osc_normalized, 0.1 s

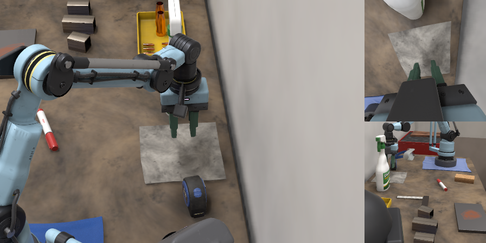R 455 -8 72, 0 -1 -100, 73 -69 0, 30. Camera -246 -601 971, 55 47 -69, 65 -76 1

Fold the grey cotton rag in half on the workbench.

[0.000, 0.000, -0.035, 0.000, 0.000, 0.000, 0.37]
